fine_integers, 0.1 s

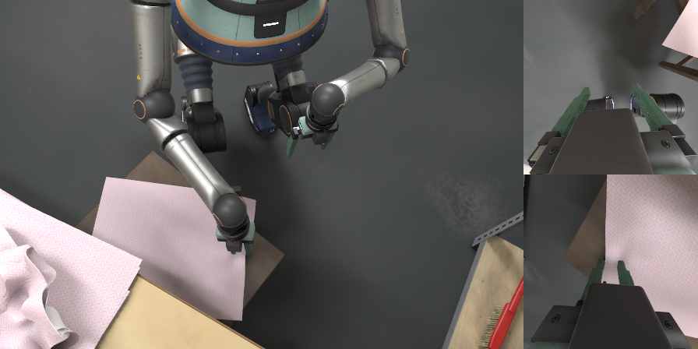R 540 -151 458, 13 14 -98, -37 -91 -18, 26. L 346 67 535, 0 0 -100, 0 -100 0, 80. Camera 817 -319 1629, -36 21 -91, 28 95 11
53973,-15128,45815,-29159,5753,-1566,2563,34632,6696,53533,31407,8,11,8000

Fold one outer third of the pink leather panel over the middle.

53581,-15639,45479,-27919,5582,-1756,1997,34644,6693,53508,31416,8,-2,8000
